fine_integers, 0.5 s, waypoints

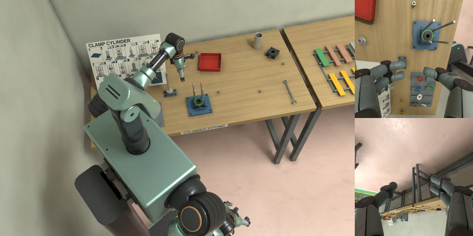R 284 -207 946, 51 12 -85, -23 97 0, 70, tips 0 -44 145, 12 43 147, -12 43 147. L 541 469 1068, 5 -3 -100, -51 -86 1, 34, tips 0 26 130, 12 -25 130, -12 -25 131. Base. Camera -69 -425 2317, 28 47 -84, 77 -63 -9
28361,-20741,94622,-2979,25704,807,6973,0,-4412,14543,1151,4284,14655,-1151,4260,14669,54131,46874,106787,30085,-8244,862,3386,0,2591,12954,1151,-2532,13036,-1152,-2479,13060,0,0,0

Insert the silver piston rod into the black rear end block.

28371,-20731,94622,-2976,25708,807,6963,0,-4340,14513,1151,4262,14656,-1152,4252,14671,51371,54214,106537,29744,-8163,2611,3367,0,2573,12954,1151,-2542,13028,-1152,-2458,13051,8,-6,-1
